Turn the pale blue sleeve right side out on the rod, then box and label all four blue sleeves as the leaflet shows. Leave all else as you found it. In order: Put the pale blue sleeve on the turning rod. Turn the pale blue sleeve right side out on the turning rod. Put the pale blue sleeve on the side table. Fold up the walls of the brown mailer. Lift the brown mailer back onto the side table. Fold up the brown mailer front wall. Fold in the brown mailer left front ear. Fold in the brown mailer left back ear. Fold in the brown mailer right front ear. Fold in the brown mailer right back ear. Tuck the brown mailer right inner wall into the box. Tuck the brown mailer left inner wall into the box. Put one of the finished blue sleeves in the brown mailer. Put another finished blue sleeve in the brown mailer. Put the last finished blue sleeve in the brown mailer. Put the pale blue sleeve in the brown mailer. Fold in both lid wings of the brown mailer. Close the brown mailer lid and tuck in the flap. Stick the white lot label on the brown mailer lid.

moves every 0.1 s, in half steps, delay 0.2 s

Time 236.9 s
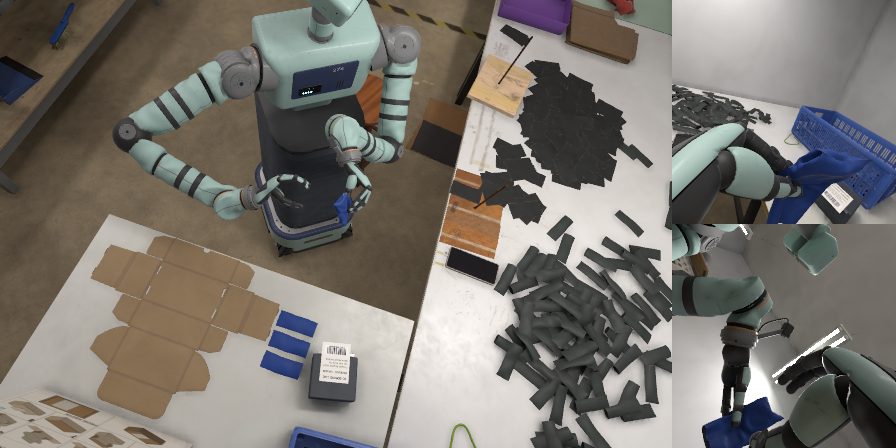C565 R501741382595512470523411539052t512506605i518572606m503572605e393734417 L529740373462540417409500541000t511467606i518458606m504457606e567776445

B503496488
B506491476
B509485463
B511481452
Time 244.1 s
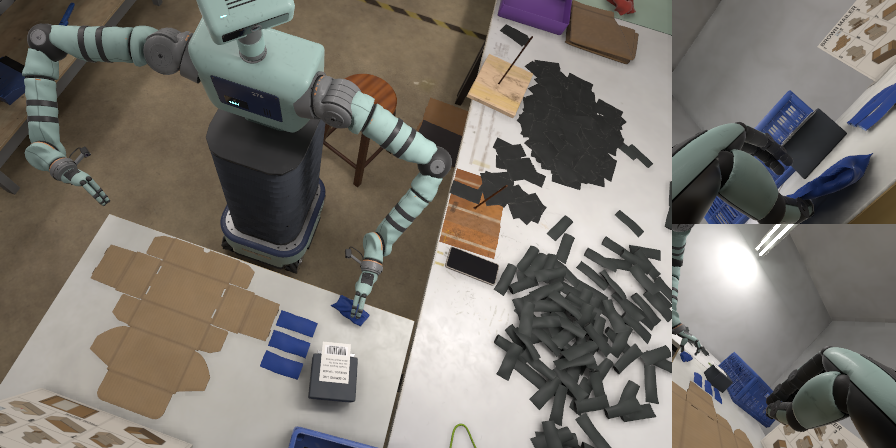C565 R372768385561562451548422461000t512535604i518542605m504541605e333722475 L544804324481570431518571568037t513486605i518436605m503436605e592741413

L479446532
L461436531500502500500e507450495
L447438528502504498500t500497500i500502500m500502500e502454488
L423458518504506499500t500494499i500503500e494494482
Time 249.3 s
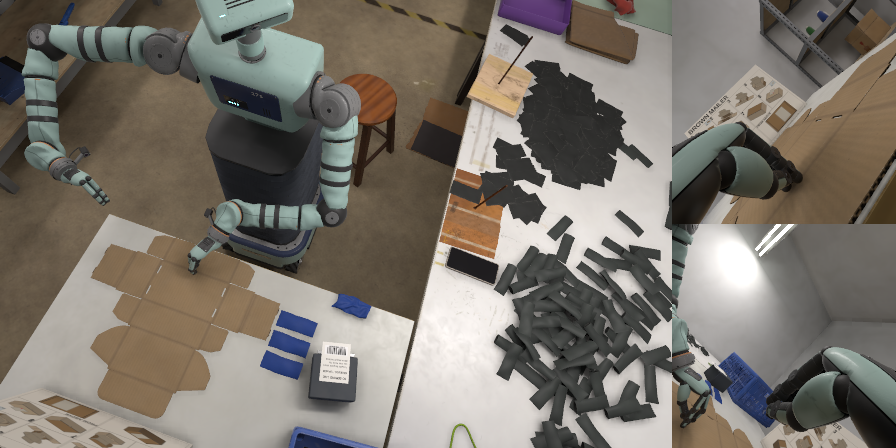C565 R371768385561562451548422461000t512535604i518542605m504541605e333722475 L426810354470585457549552570000t512454601i518459605m503457605e525781392

L512504539
L511504533
hold
hold
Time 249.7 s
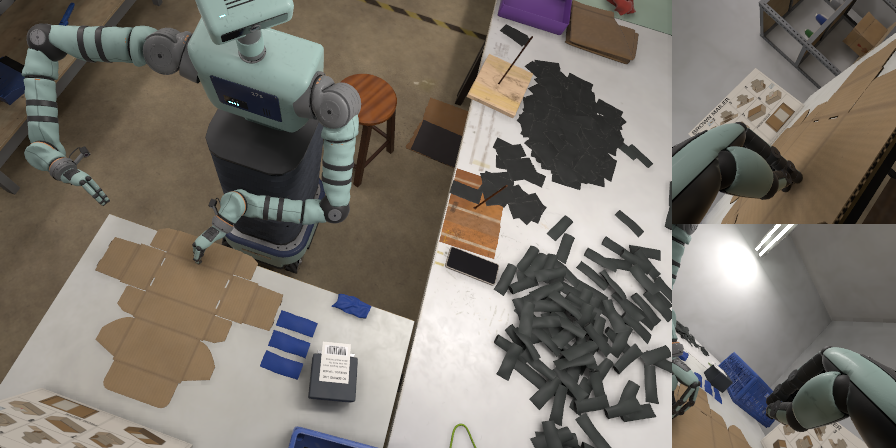C565 R371768385561562451548422461000t512535604i518542605m504541605e333722475 L428810362470585457549552570000t512454601i518459605m503457605e527784396

hold
hold
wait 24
R535528509493506492500t501506498 L503488505
R568558518488510487500t501504499i500498499m500501500 L507476506t501507502i500500499m500500499
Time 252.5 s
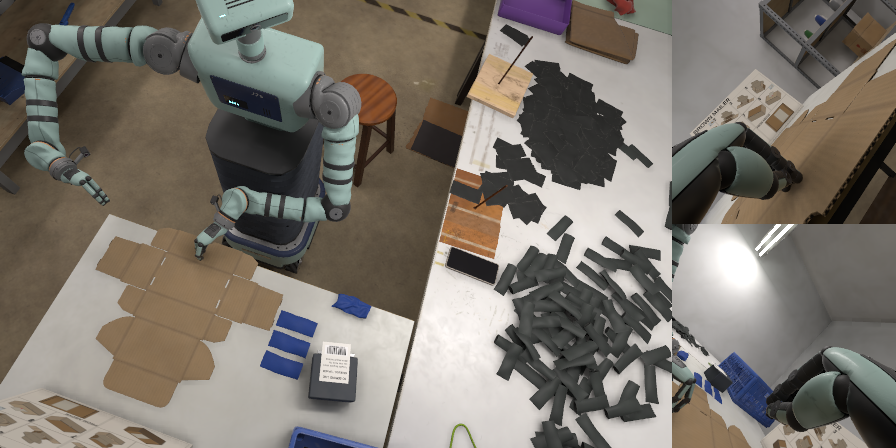C565 R371768385561562451548422461000t512535604i518542605m504541605e333722475 L428810363470585457549552570000t512454601i518459605m503457605e527784396

R578566527485512485500t500496500i500508501m500508501 L520472510t501512503i499494500m500496500e515496495
R579564533485514485500t500498500i500505500m500505500 L535476518t501515504i500489502m500493501
R577562533485514485500t500492500i500510500m500509500 L543480521t501516504i500491501
R576562528485512485500t500497500i500502499m500503500 L544480522
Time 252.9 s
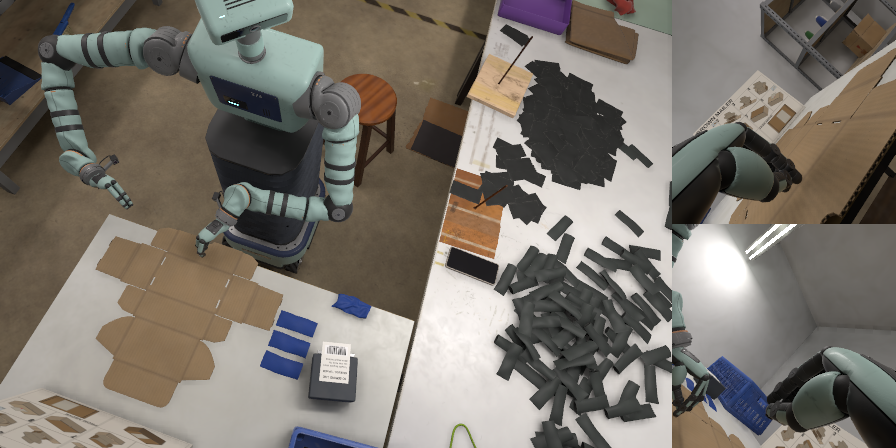C565 R387781389562549439535413466000t512533604i518546606m504546605e335737479 L432806366470586458549552570000t511455600i518459604m503456604e531784397

R574562526484510486500t500493501i500506500m500507501 L542478523502500500500
R571562521486510487500t500497500i500502500m500503500 L538480522
R564556505492508490500t500492500i500508500m500508500 L525488516
R556550487495504495500t500492500i500507500m500507500
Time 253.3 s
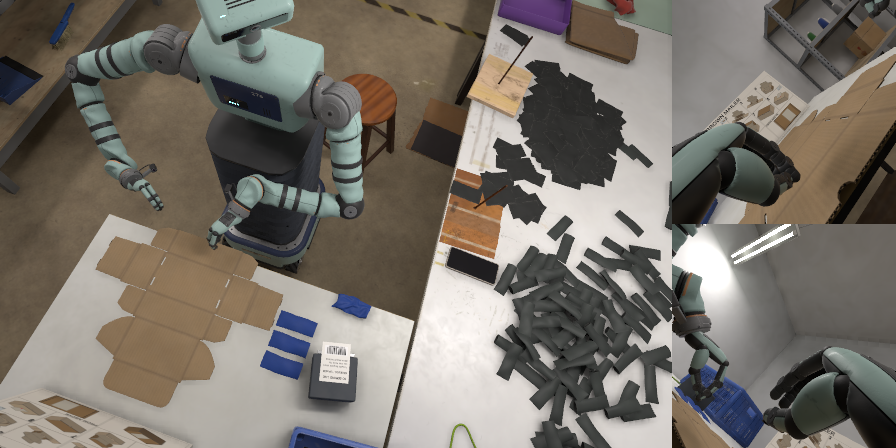C565 R402795394562535429522406474013t512527605i518552605m504552605e343759482 L441801371470586459549551571000t511456600i518459602m503456603e540785400

R548546477i500506500m500506500 L502498500
R541544472
R536542473
R534536475
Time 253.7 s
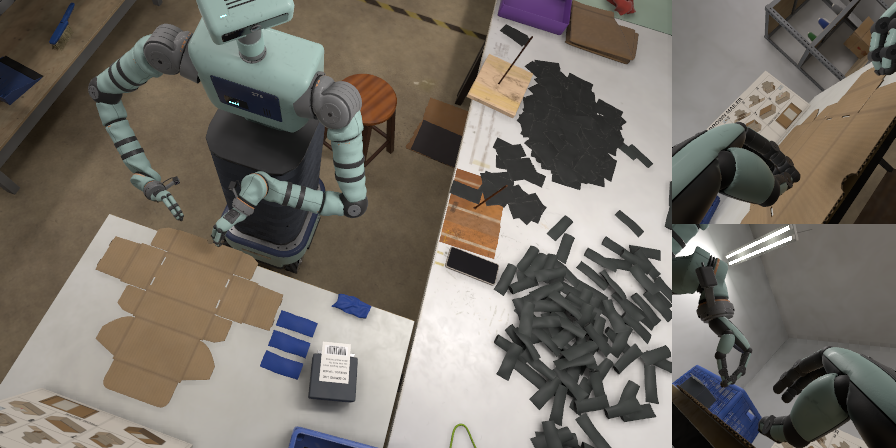C565 R412805391561531427519405476026t512520605i518559605m504559605e351769479 L442801371470586459549551571000t511456600i518459602m503456603e540785400

R530524476
R524510474
R518502473
R516498473
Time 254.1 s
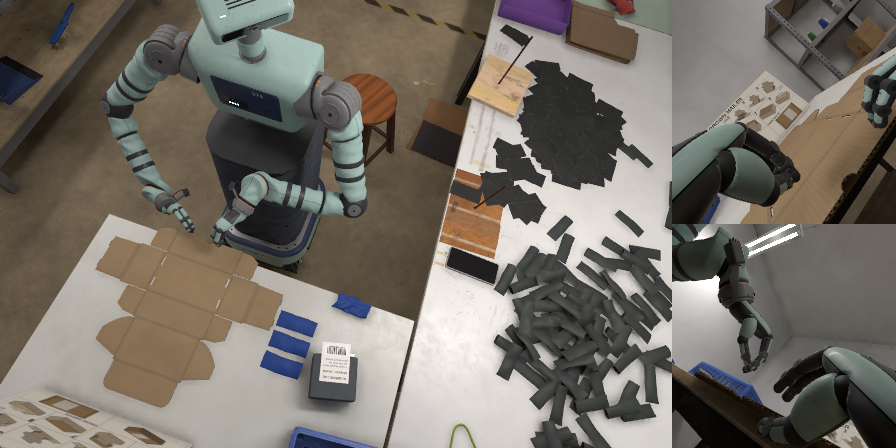C565 R420812384561531427520405476028t512519605i518559605m504560605e359778471 L442801371470586459549551571000t511456600i518459602m503456603e540785400

R516498473500502500500
R516498475
R509496486
R505496497
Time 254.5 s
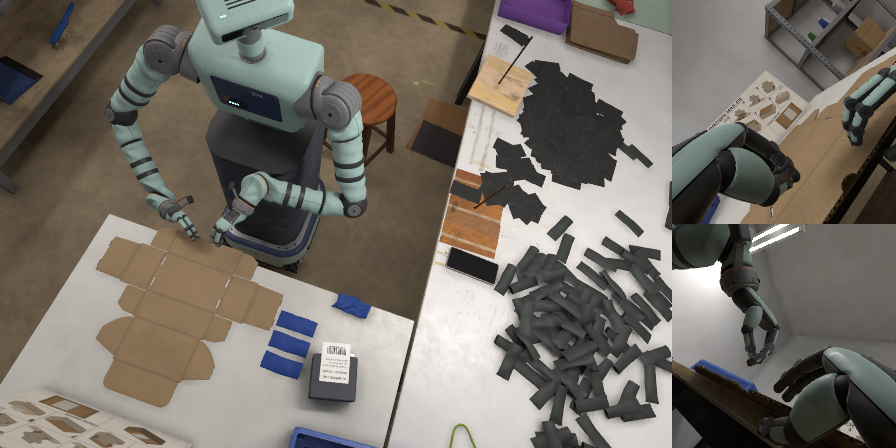C565 R423813377561531427519405476028t512519605i518559605m504560605e362780466 L442801371470586459549551571000t511456600i518459602m503456603e540785400

hold
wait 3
L500498502
Le499496494
hold
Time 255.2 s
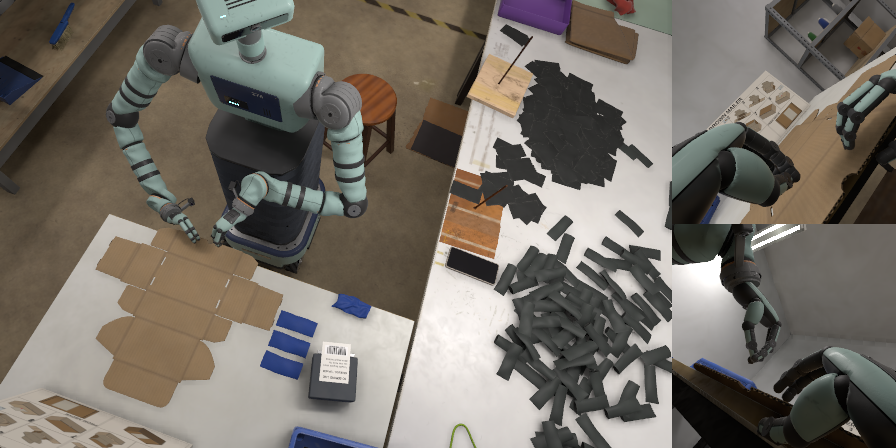C565 R423812377561531427519405475028t512519605i518559605m504560605e362780466 L442801371470586459549551571000t511456600i518459602m503456603e540785400

hold
hold
Rt501506500i500495500m500495500
hold
Rt500506500i500495500m500495500
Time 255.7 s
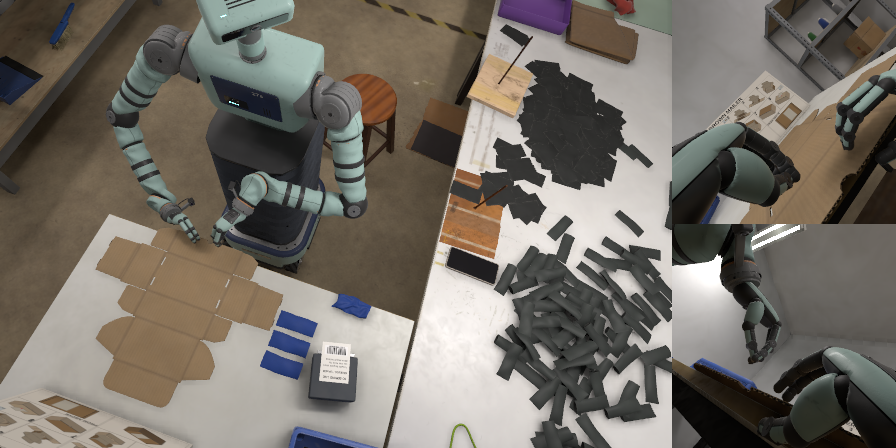C565 R423812377561531427519405475026t512520605i518558605m504559605e362780466 L442801371470586459549551571000t511456600i518459602m503456603e540784400

Rt500505500i500495500m500495500
Rt500505500i500495500m500495500
Rt500505500i500495500m500495500
Rt500505500i500495500m500495500
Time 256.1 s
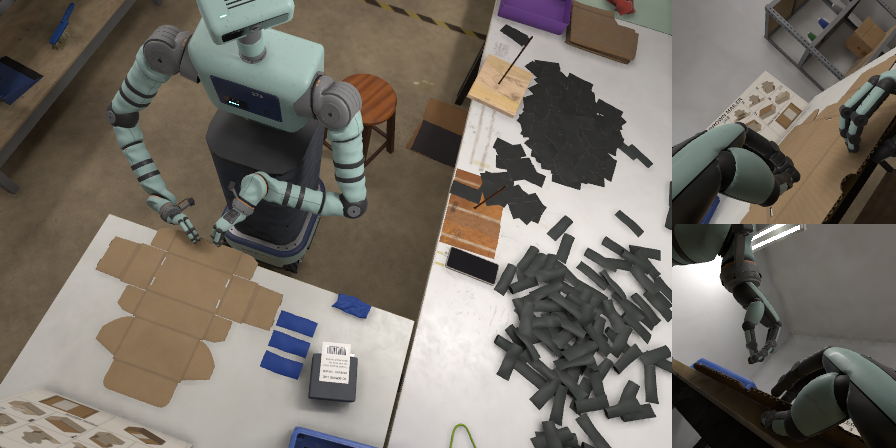C565 R423812377561531427519405475013t513526605i518553605m504553605e362780466 L442801371470586459549551571000t511456600i518459602m503456603e540784400

Rt500505500i500494500m500495500
Rt500505500i500494500m500495500
Rt500505500i500499500m500501500
Rt500504498i499496498m500498499
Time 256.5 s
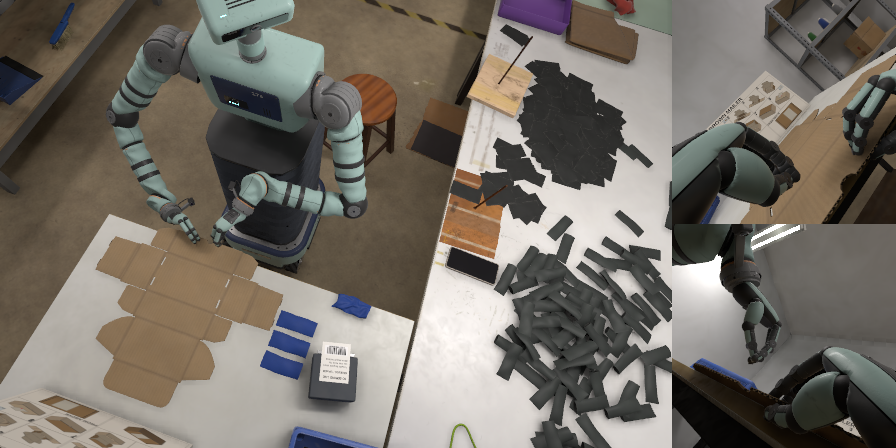C565 R423812377561531427519405476002t513533605i518547606m504547606e362780466 L442801371470586459549551571000t511456600i518459602m503456603e540784400

Rt501510495i499492496m500496497
R504498509t502515493i499487495m500493497
R509498526e493496515
R514498542
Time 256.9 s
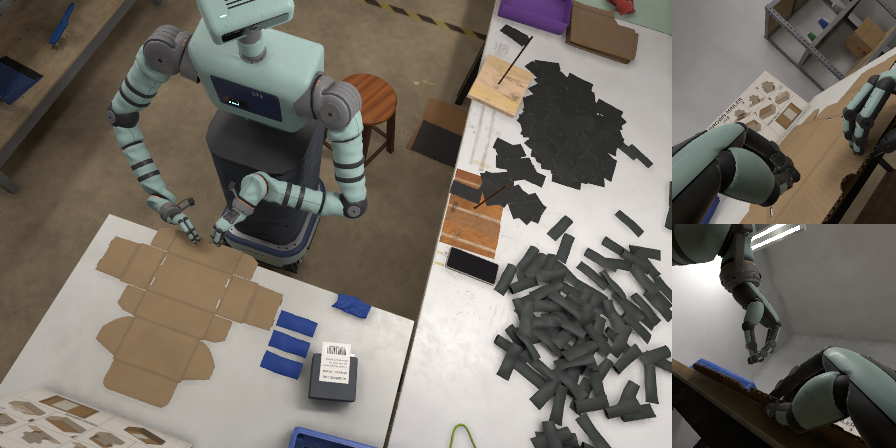C565 R423812377561531427519405476000t513534604i518546605m503547605e362780466 L442801371470586459549551571000t511456600i518459602m503456603e540784400

R517500545
R517500545t501514494i499489495
R517498545
R517496545
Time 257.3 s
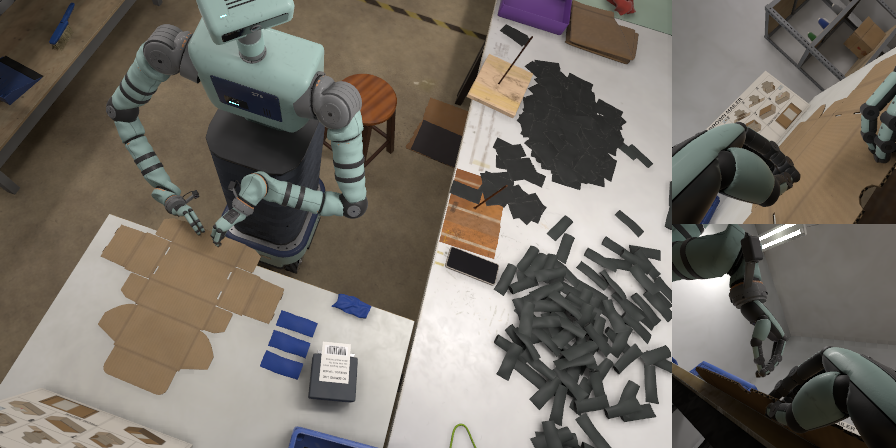C565 R427812386560531427519405476000t513534604i518546606m503546605e361780473 L442801371470586459549551571000t511456600i518459602m503456603e540784400

R517494545
R513494535
R506496518
hold
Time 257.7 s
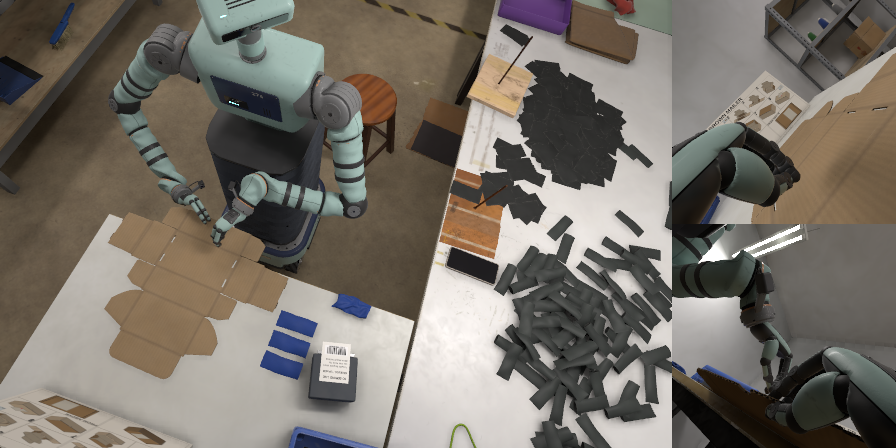C565 R430812395560531427519405475000t513534604i518545605m503545605e361780480 L442801371470586459549551571000t511456600i518459602m503456603e540784400

hold
R495496503500496502500
R489496506500492502500
R484498507500490500500
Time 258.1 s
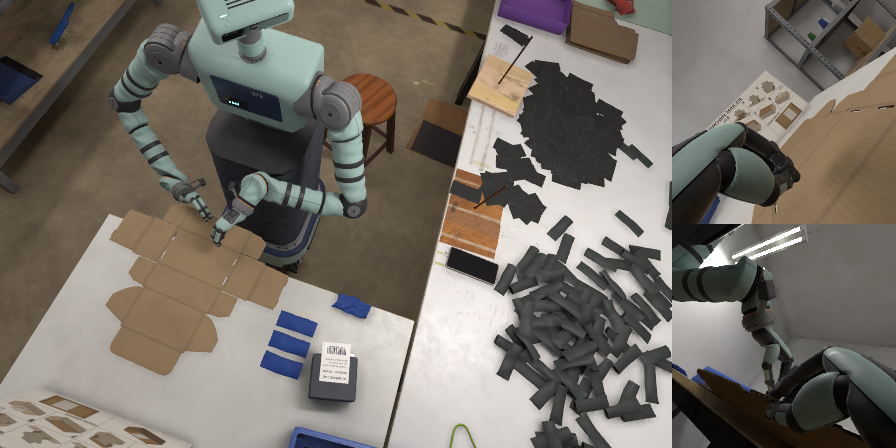C565 R430812396561531427519405476000t513534604i518545605m503545605e361780480 L442801371470586459549551571000t511456600i518459602m503456603e540784400

R486498507502490500500t501512496i499493497m500497499
R493498505t500504499i500498499m500499500
Rt500499500i500501500m500501500
Rt500499500i500501500m500501500
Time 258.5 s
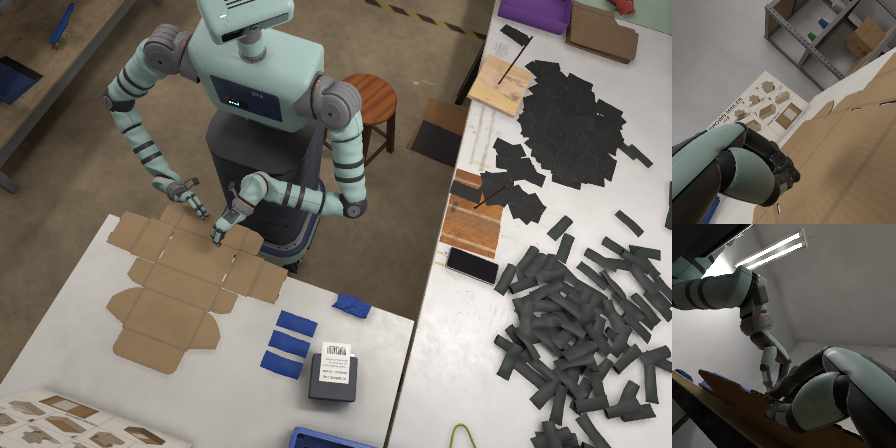C565 R427812397565532431521405477000t513533604i518545605m503546605e357777478 L442801371470586459549551571000t511456600i518459602m503456603e540784400

Rt500498500i500501500m500502500
Rt500498500i500502500m500503500
Rt500495500i500506500m500506500
Rt500490500i500511500m500511500
Rt500491500
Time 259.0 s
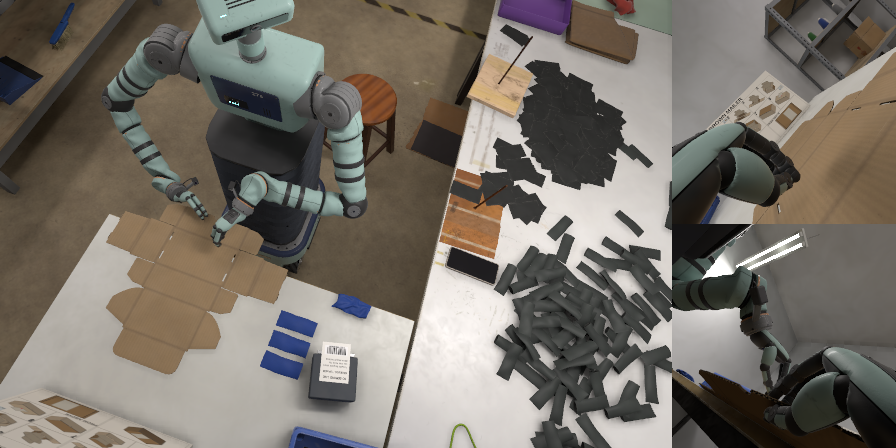C565 R427812397565532431521405476007t513529604i518549605m503550605e357777478 L442801371470586459549551571000t511456600i518459602m503456603e540784400

hold
Rt500497500
hold
R501496506
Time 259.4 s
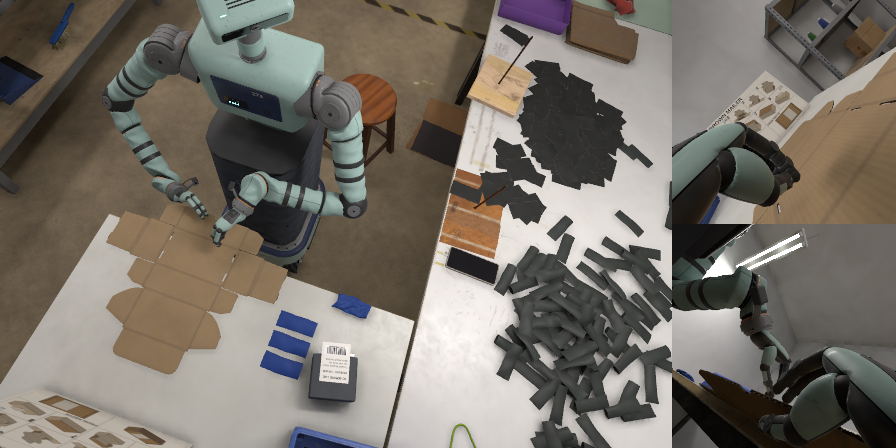C565 R427812397565532431521405476025t512521604i518558605m503559605e357777478 L442801371470586459549551571000t511456600i518459602m503456603e540784400

R496496528
R490492549
R477474548
R464454535
R455442521
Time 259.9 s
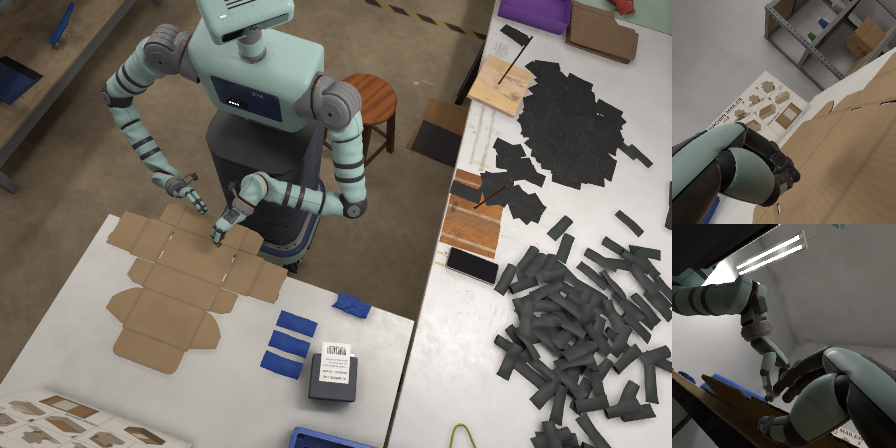C565 R425811404565532431521405476026t512520605i518558605m503559605e354773484 L442801371470586459549551571000t511456600i518459602m503456603e540784400

R448440512503498497500m500499500 L502498500
R446446495508498491500
R446458476515498489500t500502500i500498500m500498500
R445470460521498486500t501505499m501500500e472458468
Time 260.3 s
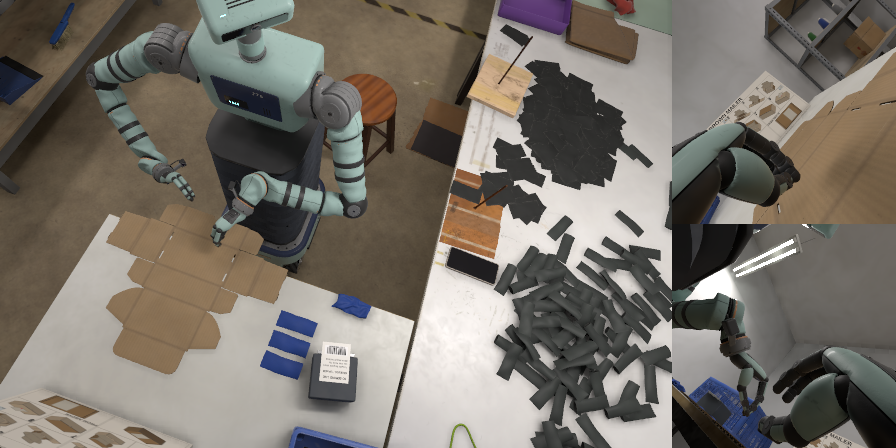C565 R415800408566533432521406475026t512520605i518558605m503559605e347763488 L442801371470586459549551571000t511456600i518459602m503456603e540784400

R447482450526498483500t500502500m500498500
R448488444528496481500t500503500i499498500m500499500
R451490443528496481500t500507499i499495499m500497500
R450490445530498482500t500499500i500499500m501500500
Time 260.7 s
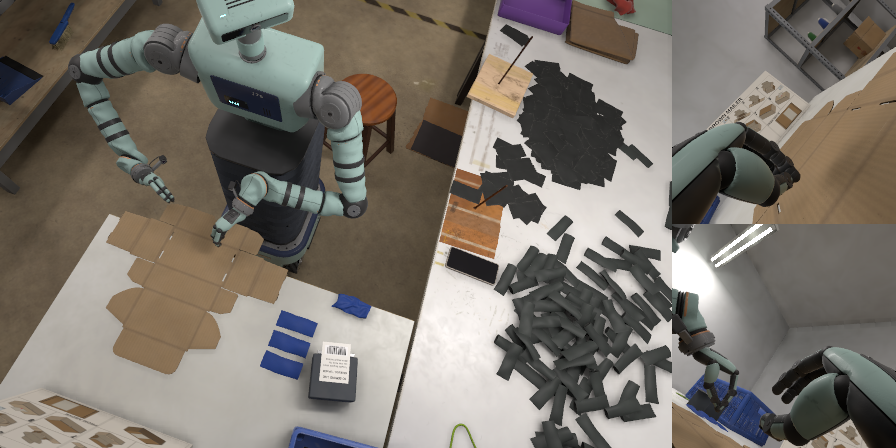C565 R402794399572536440510410458021t513523604i518556605m503557605e340753481 L442801371470586459549551571000t511456600i518459602m503456603e540784400

R448490448530498482500t500504499i500497499m500498499
R446490448530496482500t500499500i500499500m500498500
R444494445530498482500t500501500m500499500
R446494446530498484500t500505499i500497500m500499500
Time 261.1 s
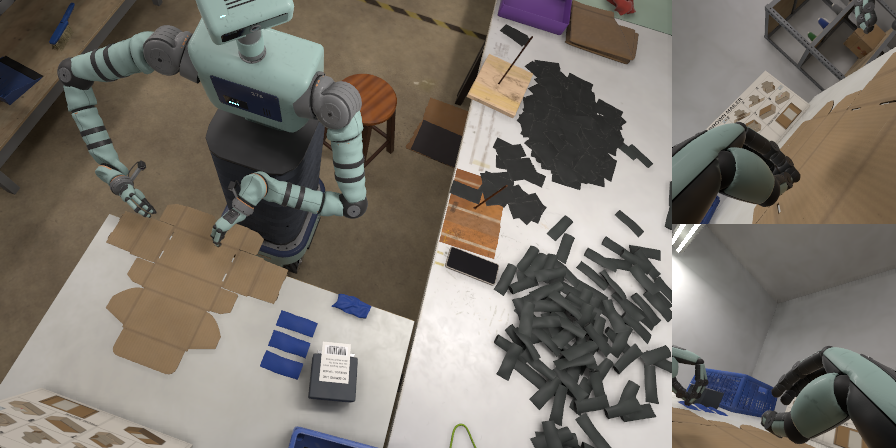C565 R390792387579537451500421439015t513526604i518553605m504555605e338748471 L442801371470586459549551571000t511456600i518459602m503456603e540784400

R450492445530498484500t500502501i500497501m500496501
R452490445530498482500t500501500i500499500m500499500
R452488445530498482500t500505499i500496499m500497499
R452492445530496482500t500500501i500499500m500499500
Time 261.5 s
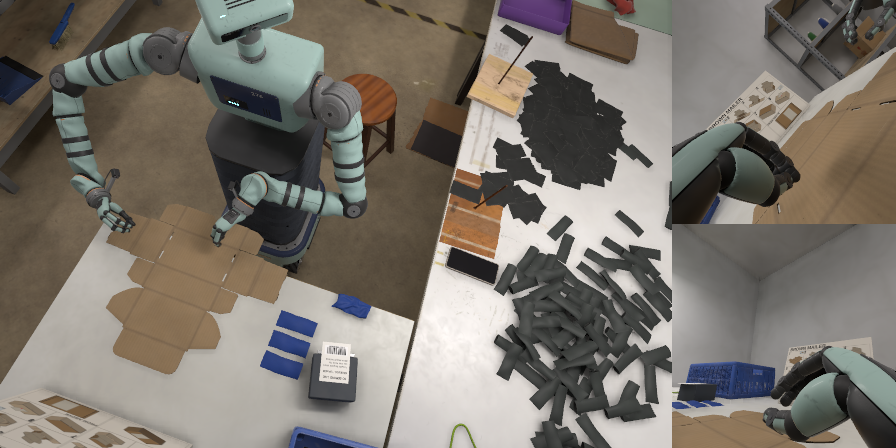C565 R378791375585536462492438422010t513529604i518550605m504552605e338745461 L442801371470586459549551571000t511456600i518459602m503456603e540784400

R450496445530496482500t500503500i500497500m500498500
R452498445530498482500t500498501i500500501
R458498448528498485500t500501500i500499500
R476496468518500492500t501507498i500496498m500498499
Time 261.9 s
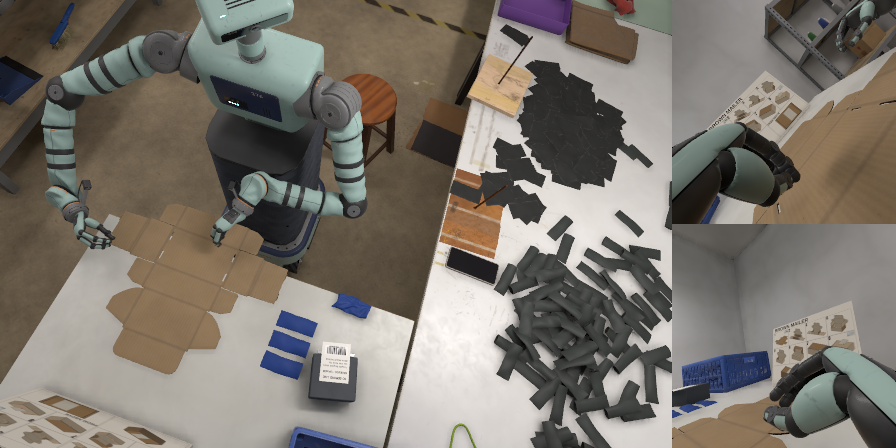C565 R367790362591530473487459410006t513531604i517548605m504550605e342744448 L442801371470586459549551571000t511456600i518459602m503456603e540784400

Rt500501500i500499500m500501500
Rt500505498i500496499m500499500
Rt501509497i500494498m500497499
Rt501512495i499491496m500495498
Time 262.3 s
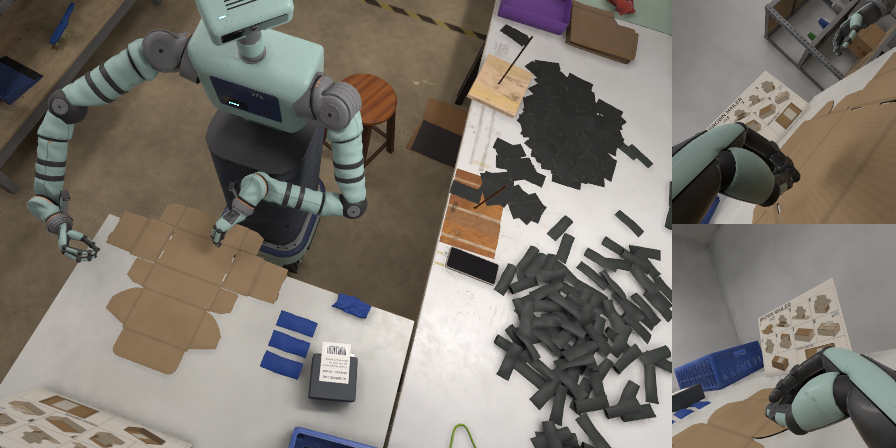C565 R362790356593528477485470406001t513534604i518546605m504550605e344744443 L442801371470586459549551571000t511456600i518459602m503456603e540784400

Rt499495502i500503501m500500501
Rt500494502m500501502
R506496501
hold
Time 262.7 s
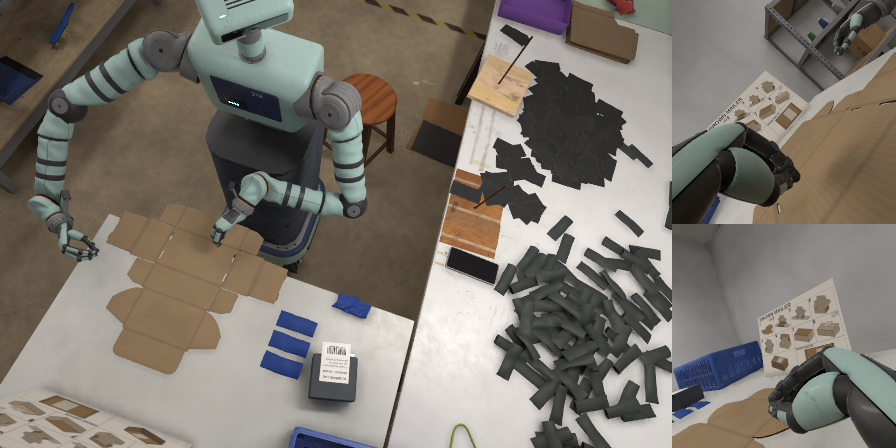C565 R362790357593528477485470406000t512537603i517545604m504546604e344744443 L442801371470586459549551571000t511456600i518459602m503456603e540784400

hold
hold
L487510512
L473520521
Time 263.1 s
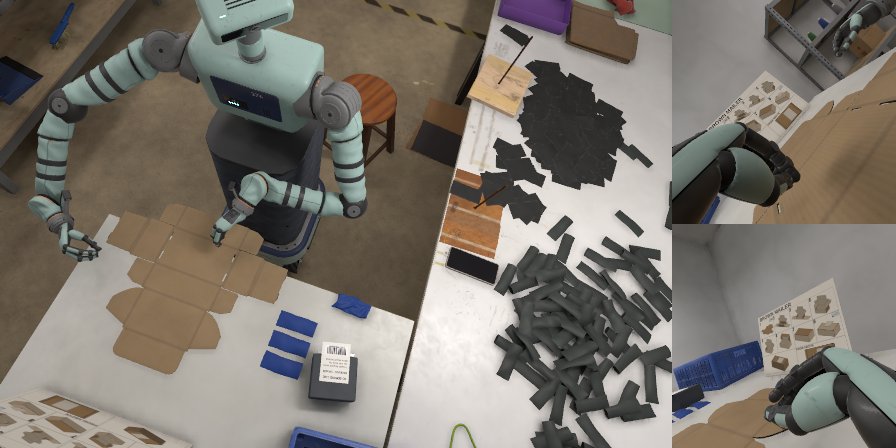C565 R362790357593528477485470406003t513532604i518547605m504548606e344744443 L442801371470586459549551571000t511456600i518459602m503456603e540784400

L466524524
R502496502 L468524524
L477520520e476506505
L487514514
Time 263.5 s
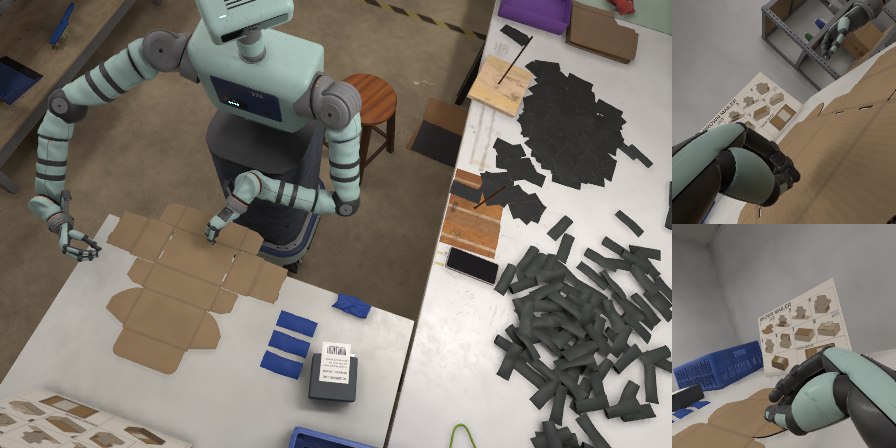C565 R362790357593528477485470406003t513532604i518547605m504548606e344744443 L435807376470586458549551571000t511456600i518459602m503456603e533788404

L494512507
L502510502
L504508501
L504508501
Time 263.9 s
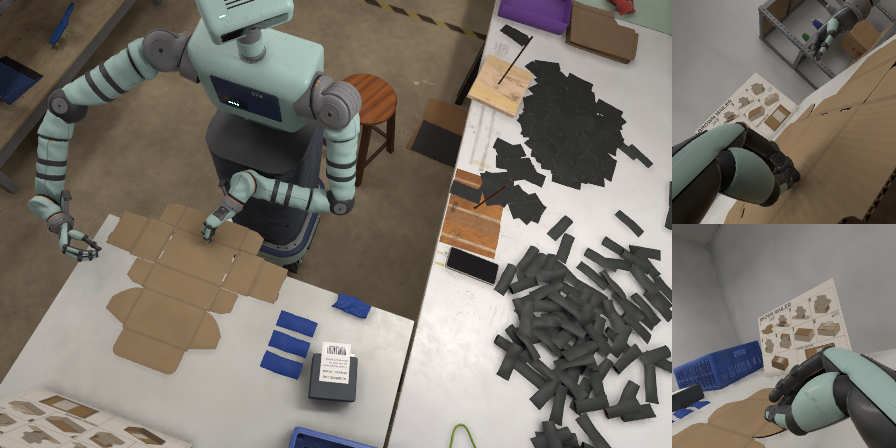C565 R362790357593528477485470406003t513532604i518547605m504548606e344744443 L433810377470586458549551571000t511456600i518459602m503456603e532788404

L504510501
L504512501
hold
L502502498
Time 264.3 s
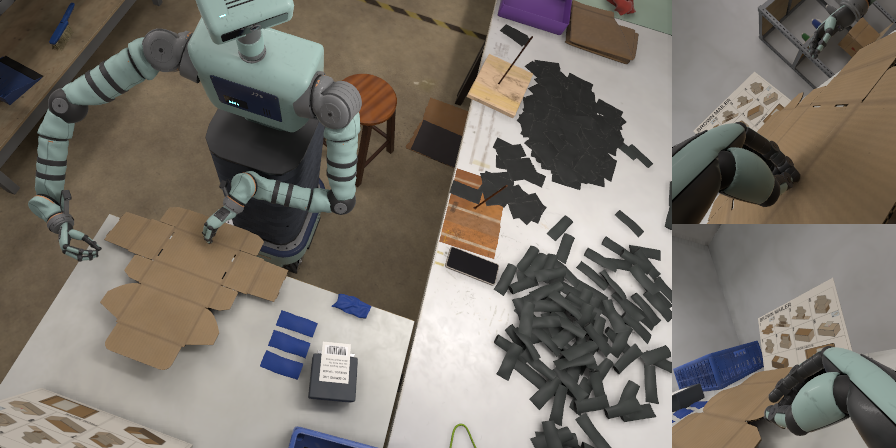C565 R362790357593528477485470406003t513532604i518547605m504548606e344744443 L433812378470586458549551570000t511456600i518459602m503455604e532789405

hold
hold
L502498500
R502494500e497498497 L502496500e499506494
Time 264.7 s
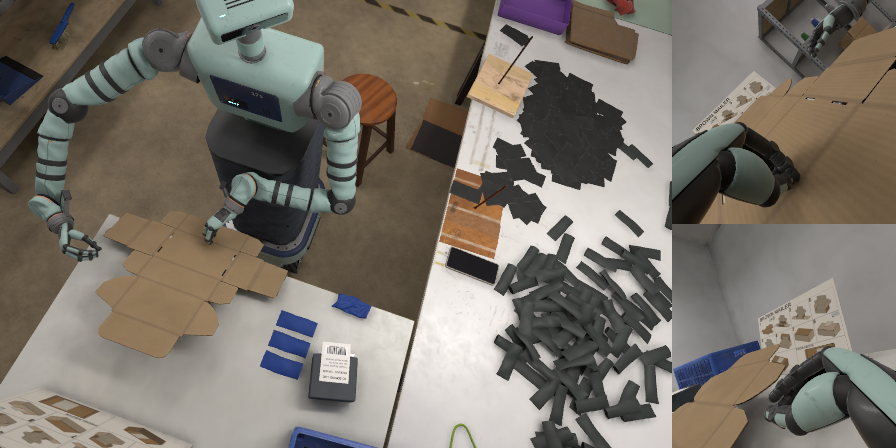C565 R362790357593528477485470406003t513532604i518547605m504548606e344744443 L433813378470586458549551571000t511456600i518459602m503455604e532789405

Re488498499 Le498516491
Re483502505 Le498530491
Re480506508 Le497536493
R502496502e482508506 Le495534493
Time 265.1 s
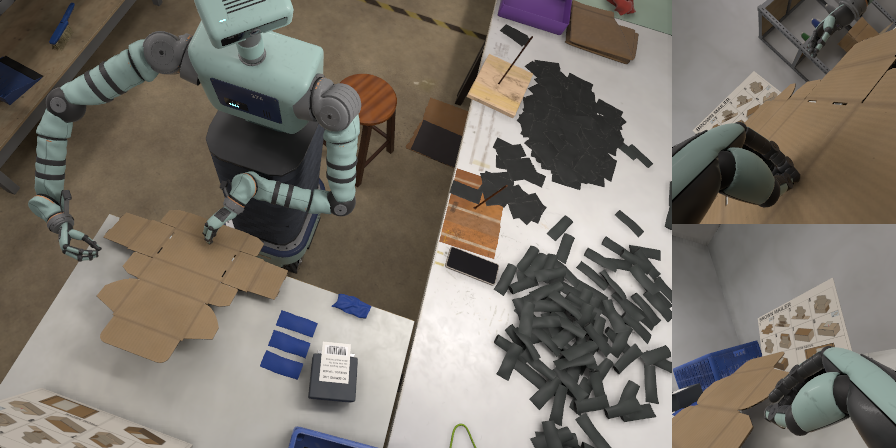C565 R362790357593528476485470406003t513532604i518547605m504548606e342744444 L433813378470586459549551571000t511457600i518459602m503454604e532792404

R502496502e487506503 L502498498e497526495
Re496506499 Le499514496
L502498500m500495502
Lm500496502
